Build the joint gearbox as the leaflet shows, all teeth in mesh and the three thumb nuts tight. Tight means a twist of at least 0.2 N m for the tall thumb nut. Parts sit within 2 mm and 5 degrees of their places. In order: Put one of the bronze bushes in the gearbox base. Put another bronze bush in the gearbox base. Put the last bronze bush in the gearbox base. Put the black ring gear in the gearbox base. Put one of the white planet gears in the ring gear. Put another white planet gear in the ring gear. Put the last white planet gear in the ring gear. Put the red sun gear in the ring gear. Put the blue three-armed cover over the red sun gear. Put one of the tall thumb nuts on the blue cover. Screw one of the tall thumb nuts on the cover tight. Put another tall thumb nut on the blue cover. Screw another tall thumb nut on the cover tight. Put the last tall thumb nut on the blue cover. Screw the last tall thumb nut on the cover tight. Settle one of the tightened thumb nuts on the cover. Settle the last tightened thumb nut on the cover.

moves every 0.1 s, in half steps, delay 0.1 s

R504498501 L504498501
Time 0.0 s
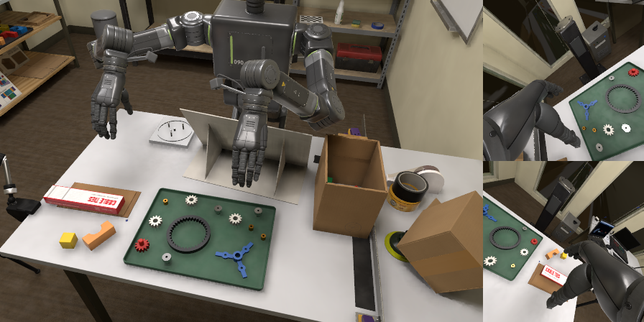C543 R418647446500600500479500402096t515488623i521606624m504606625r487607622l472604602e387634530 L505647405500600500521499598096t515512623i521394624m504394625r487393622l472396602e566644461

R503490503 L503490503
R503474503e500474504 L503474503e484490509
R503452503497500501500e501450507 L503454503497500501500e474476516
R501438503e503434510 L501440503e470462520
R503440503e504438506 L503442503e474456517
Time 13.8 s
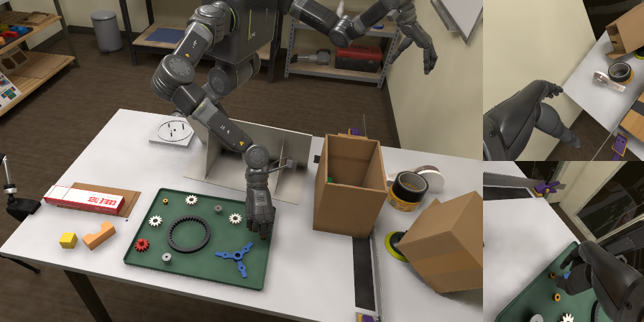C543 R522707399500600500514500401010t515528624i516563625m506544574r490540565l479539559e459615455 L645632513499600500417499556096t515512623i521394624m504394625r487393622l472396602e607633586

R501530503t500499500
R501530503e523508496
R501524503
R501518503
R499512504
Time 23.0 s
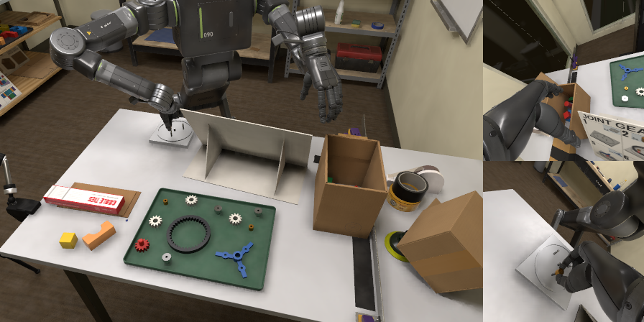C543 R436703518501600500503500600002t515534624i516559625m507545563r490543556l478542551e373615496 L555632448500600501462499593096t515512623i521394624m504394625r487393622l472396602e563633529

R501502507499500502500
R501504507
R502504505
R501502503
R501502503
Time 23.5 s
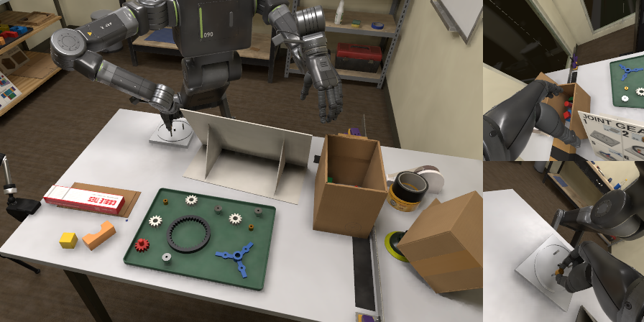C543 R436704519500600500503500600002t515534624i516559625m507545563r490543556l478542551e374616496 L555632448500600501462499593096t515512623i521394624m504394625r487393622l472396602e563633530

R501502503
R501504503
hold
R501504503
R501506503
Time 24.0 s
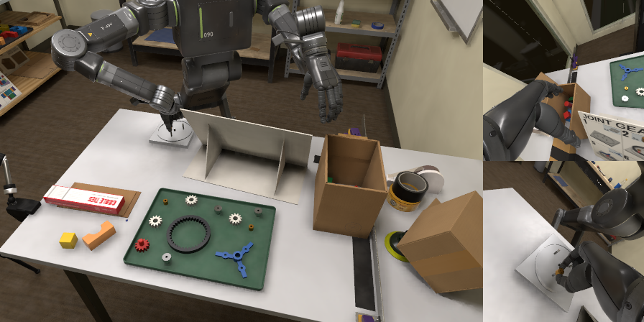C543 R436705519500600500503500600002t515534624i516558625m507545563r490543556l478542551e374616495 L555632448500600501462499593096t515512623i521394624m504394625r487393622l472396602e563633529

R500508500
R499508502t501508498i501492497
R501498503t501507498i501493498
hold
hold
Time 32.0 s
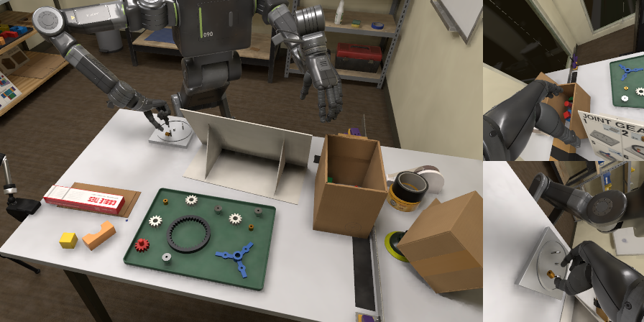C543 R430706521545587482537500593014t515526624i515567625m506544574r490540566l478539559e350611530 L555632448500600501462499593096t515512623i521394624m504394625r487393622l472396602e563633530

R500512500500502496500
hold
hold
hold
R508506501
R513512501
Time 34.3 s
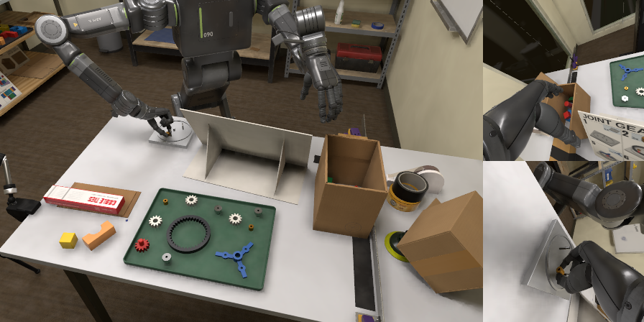C543 R433712520547586481537500593002t516535623i516560624m506544567r490540560l479540554e353614522 L554632448500600501462499593096t515512623i521394624m504394625r487393622l472396602e563633530

Rm500500497r500501497l500500498
Rm500500497l500501498
hold
Rm500501498r500501499l500501499
hold
R502496501
R501478498501498503500r499501499l500501499
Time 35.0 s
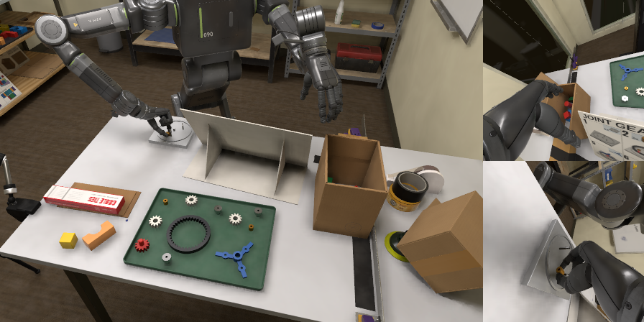C543 R433712520546587481537500593002t516535623i516560624m506545563r490542557l479541552e353614522 L555632448500600501462499593096t515512623i521394624m504394625r487393622l472396602e563633530

R499456493504496512500t500505499i500496499
R486446477508492533500t500501500i500499500
R471450458514488555500t499497501m500500502r500500501l500499501
R462466444517484571500t500499501i500500501
R511508511497504486500t499499502i499502502m500499511r500498510l501497509
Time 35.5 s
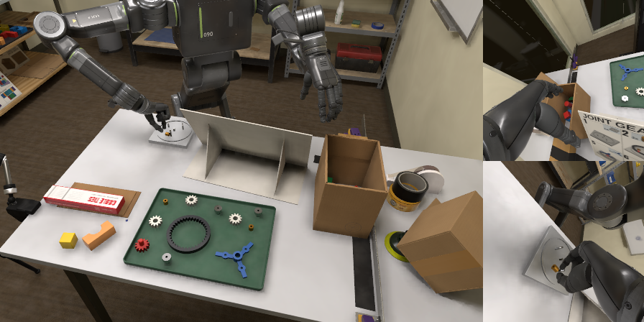C543 R427703514520598491530503595000t515537623i516559624m506545564r490542557l478541552e355613519 L555632448500600500462499593096t515512623i521394624m504394625r487393622l472396602e563633530

R527520535489510459500i500501502l501498508
Rt500502501i500498501
R502496505t500504500i500495500
Rt500504500i500494500
Rt500503500i501494499
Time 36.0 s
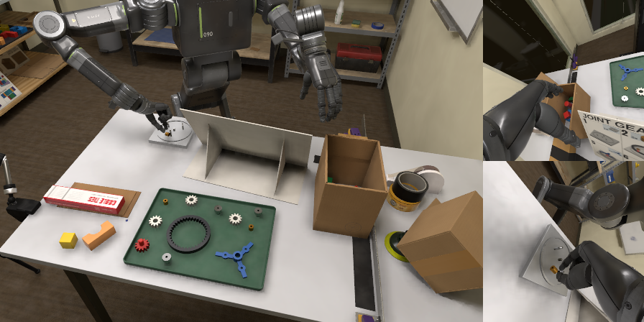C543 R430706518536592485534502594000t515540624i516556626m506544574r490540566l479539560e352612524 L554632448500600500462499593096t515512623i521394624m504394625r487393622l472396602e563633530

Rt500498501i500502501
Rt499484503i498520503
Rt499466502i498533502
Rt501462500i500541497
Rt501468497i500528496
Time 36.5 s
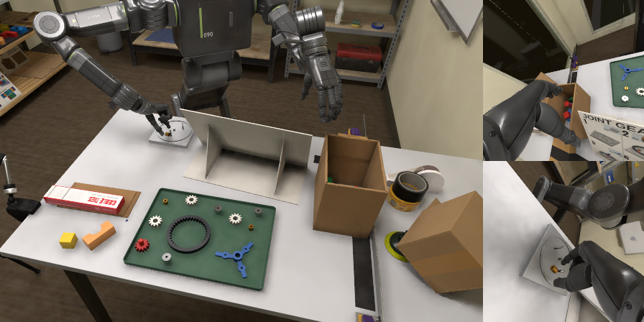C543 R431706518536592485534501594041t514510627i515588628m506544574r490540566l479539560e352612524 L555632448500600501462499593096t515512623i521394624m504394625r487393622l472396602e563633530

Rt501479496i501518496
Rt500488497
hold
hold
R502498505501500498500t500509501i500490501
R505500509500502496500t500515501i500489501
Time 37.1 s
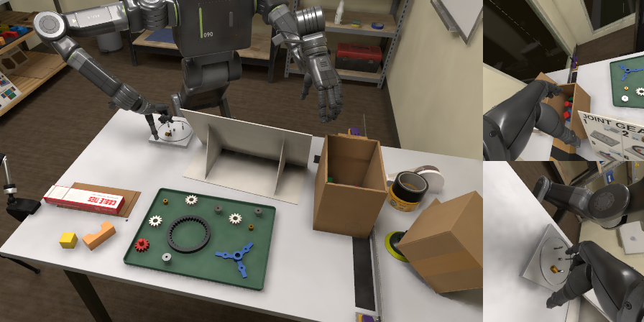C543 R431706518536592485534501594071t515488623i515605624m506544574r490540566l479539560e352612524 L555632448500600501462499593096t515512623i521394624m504394625r487393622l472396602e563633530

R506500511500502496500t500514499i500488501
R506500511500502496500t500511493i500488492
R507500509500502496500t500512486i500486485
R507504509500502496500t501510485i501489484
R505508509500502496500t501510489i501491490
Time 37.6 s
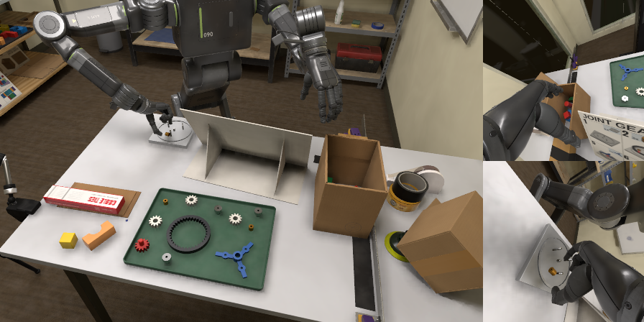C543 R432706519539591485536500593035t516512614i516580613m506544574r490540566l479539560e352612524 L555632448500600501462499593096t515512623i521394624m504394625r487393622l472396602e563633530

R503514508500502496500t501512495i501490497
R502514505i501495499
R501512503t500503499i500495500
R501508503t500499500i500497500
R501506503t500499500
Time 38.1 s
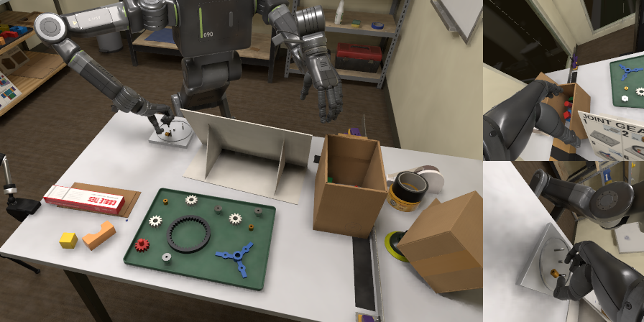C543 R432709520541590484537499593017t517524606i517569607m506544574r490540566l479539560e353613523 L555632448500600501462499593096t515512623i521394624m504394625r487393622l472396602e563633530

Rt500502500
Rt500502499i500497499r500500499
Rt500501500i500499500r501500500
Rt500502500i500498500
Rt501501501i500501501
R504502500i500501500
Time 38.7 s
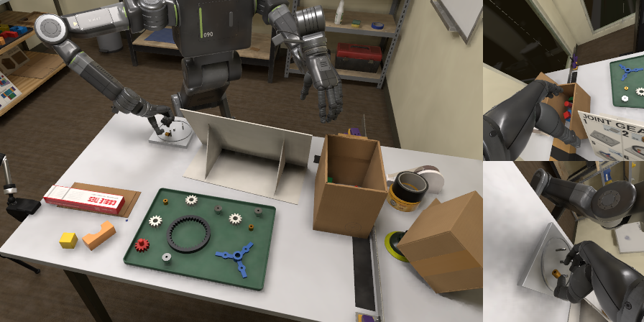C543 R432710521541590484537499593014t517526606i517566608m506544574r491540566l479539560e353614522 L555632448500600501462499593096t515512623i521394624m504394625r487393622l472396602e563633530

R510510496r499500500
R513516494
R513520494497502501500
R510518496
R507516499
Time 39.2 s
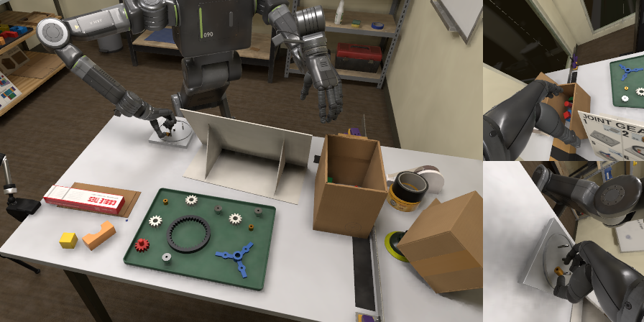C543 R435714519541590483537500593014t518526607i517567607m506544574r490540566l479539560e355616518 L555632448500600501462499593096t515512623i521394624m504394625r487393622l472396602e563633530

R504510500
R502506501
Ri500501501
hold
Ri500501502
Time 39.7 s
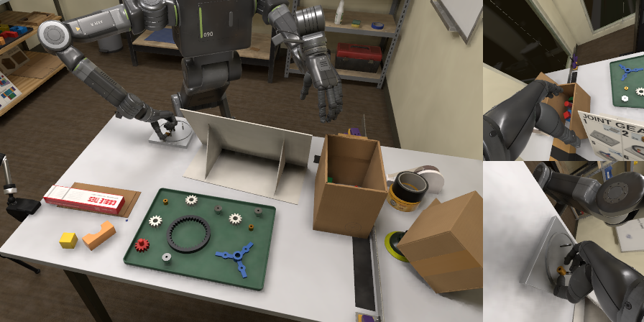C543 R435715519541590484537499593014t518526607i517567608m506544574r490540566l479539560e356616517 L554632448500600501462499593096t515512623i521394624m504394625r487393622l472396602e563633530

R503504499
hold
hold
R503500497
Ri499501501
hold
R505500498
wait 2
Rt500503499i500497500
Rt500505500i501495500
R506498496497502501500t500505500
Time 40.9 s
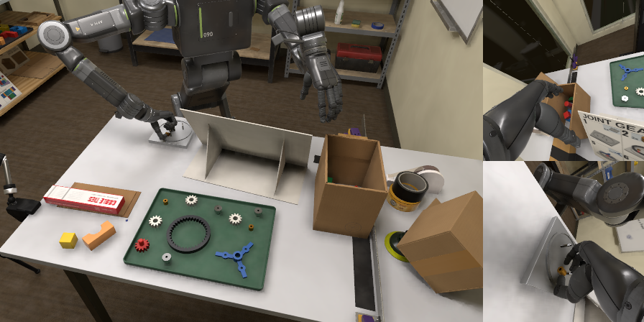C543 R435715519541590484537500593011t518529606i517566608m506544574r490540566l479539560e356616517 L554632448500600501462499593096t515512623i521394624m504394625r487393622l472396602e563633530

Rt500503500i501495500
Ri500495500
Rt500501500i500495500
Rt500502500i500494500
R503500497t500502500i501495500
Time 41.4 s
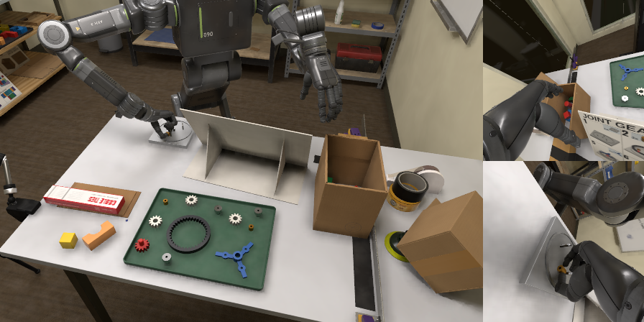C543 R435715519541590483537500593004t518533607i518560608m507544574r490540566l479539560e356616517 L554632448500600501462499593096t515512623i521394624m504394625r487393622l472396602e563633530

R503498499t500503500i501495500
Rt500500499i500498499
Rt500502498i500496497m500500498r500500497l500500498
Rt501503497m500500497l501500497
Rt501506498i501495498m500500497r500500497
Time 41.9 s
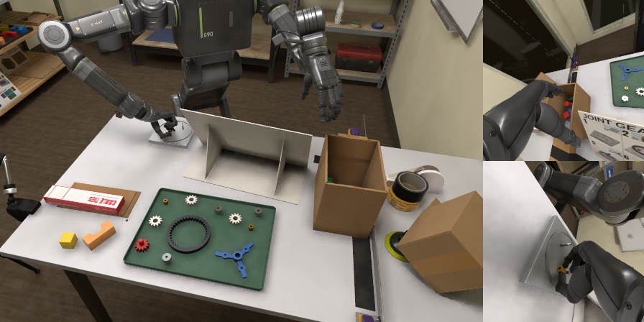C543 R435715519541590483538501593003t518533606i518558608m507544572r490540564l479539558e356616517 L555632448500600501462499593096t515512623i521394624m504394625r487393622l472396602e563633530

Rt500503498i501496498m500500497r500500497l501501497
Rt500502499i500498499m500500499r500500499l500500499
R501498503502500501500t499500500i500500499m500500502r500500501l500500501
R501500503t500499500i500501500m500500502r500500502
R502502501t500497500i500502500
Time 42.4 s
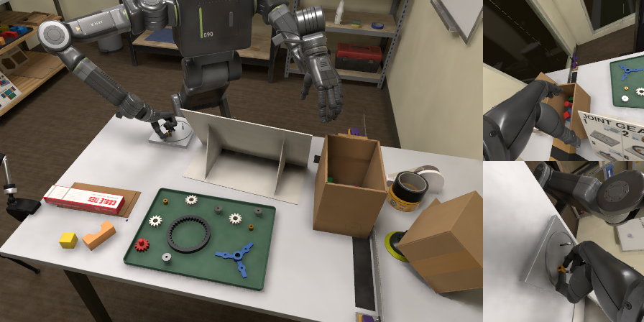C543 R435715519541590483538500593003t518533606i518559608m507544571r490540563l479539557e356616517 L555632448500600501462499593096t515512623i521394624m504394625r487393622l472396602e563633530

Rt500497500i499503500l500500501
R501498503
Rt501500500m500500501
Rt500501500
Ri500502501
hold
Ri499503501
Ri499503501
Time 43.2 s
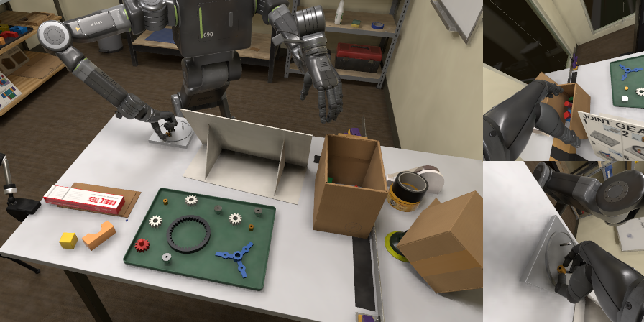C543 R435715519541590484538500593006t518531606i518561607m507544572r490540564l479539558e356616517 L554632448500600501462499593096t515512623i521394624m504394625r487393622l472396602e563633530

hold
R502500501499500497500
Ri499503501
hold
R501500503499500502500
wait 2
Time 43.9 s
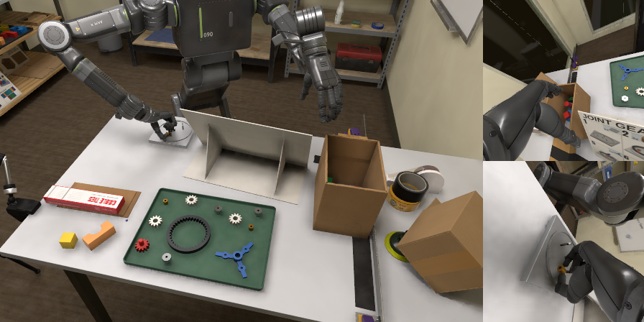C543 R435715518541589484537500593007t518531606i518561608m507544572r490540564l479539558e356616517 L555632448500600501462499593096t515512623i521394624m504394625r487393622l472396602e563633530

R503500503500500500500t500501500m499499502r500500502l500500502
Rt500505500i501496501
Ri501496500m500500502r500500502
Rt500504500i501495500
R502500501t500500499i500498499
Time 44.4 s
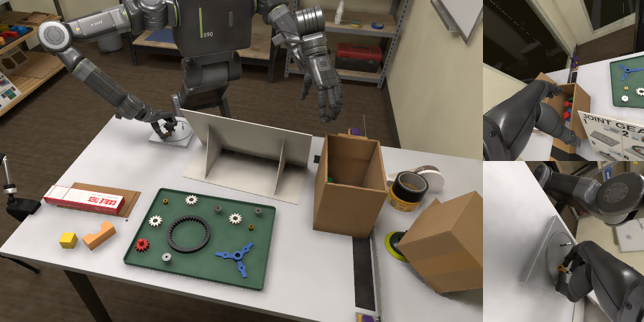C543 R435715519542589484537500593002t518534607i519559609m506543573r490540566l478539560e356616517 L555632448500600501462499593096t515512623i521394624m504394625r487393622l472396602e563633530

Rt500502498i500496498m500500499r500500498l501500498
Rt501504497i501496497m500500497r500500497
Rt501505498i501495498m500500497r500500497l501500497
Rm500500497r500500497
Rm500500497r500500497l500500498
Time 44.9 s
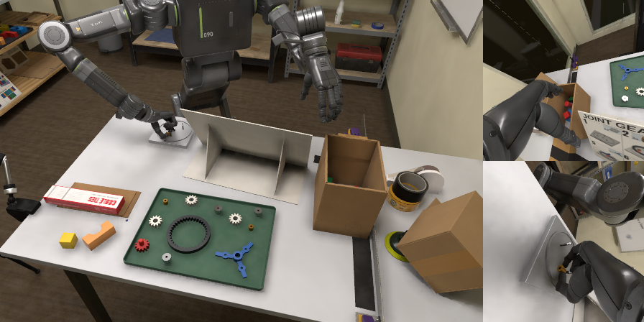C543 R435715519542590484537500593002t518533606i519559608m507543569r490540563l479539557e356616517 L555632448500600501462499593096t515512623i521394624m504394625r487393622l472396602e563633530

Rm500500497r500500497l500500498
Rm500500497r500500497l500500498
Rm500500497r500501497l500501498
R497498501499500502500
R493498501m500501498r500501498l500501498
R488500502
